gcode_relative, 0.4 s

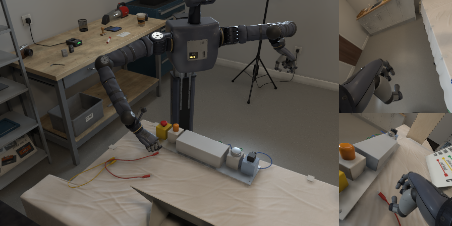R 460 -357 62, -12 17 -98, 76 65 2, 11, tips 17 28 106, 18 66 107, 7 43 74, -10 40 67, -21 39 60. L 445 358 391, 9 -16 -98, -32 -94 12, 16, tips 17 -25 107, 17 -69 108, 6 -43 74, -10 -40 66, -21 -39 59. Base. Camera 1637 -622 1081, -80 24 -55, 29 96 0

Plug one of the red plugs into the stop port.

T1 G91 G1 X-6.3 Y-9.5 Z-16.9 A1.6 B2.4 C-10.6 S11.1
T2 G91 G1 X0.0 Y0.0 Z0.0 A0.0 B0.0 C0.0 S16.1
